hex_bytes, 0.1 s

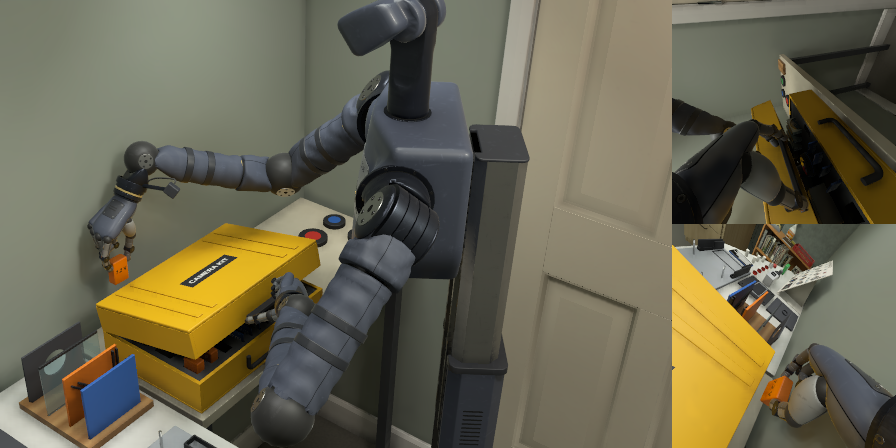R -425 1096 1593, -2 100 5, -58 3 -81, 19, tips 15 23 124, 14 69 125, 7 44 63, -10 41 57, -22 41 52. L -108 1134 1499, -69 54 49, -58 0 -81, 85, tips 17 5 125, 26 -95 127, 5 -95 126, -10 -43 56, -22 -42 51. Base. Camera 1290, 1 53 85, 100 -3 0

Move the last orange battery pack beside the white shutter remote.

8707A871B800800800F6580080080080080080080080080080080080080080080080080080080080080045F800800800800800800800800800800800800800800800800800800
